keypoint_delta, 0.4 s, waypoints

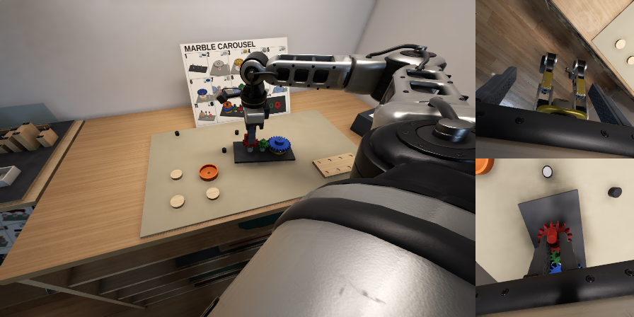R 42 356 439, 1 100 0, -7 0 100, 15. L -288 116 21, 0 100 0, 70 0 72, 110. Base. Head -46 46. Camera 1230, 0 72 70, 100 0 0

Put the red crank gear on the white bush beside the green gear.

R500513500499500514501500486 L500500500 B500500500
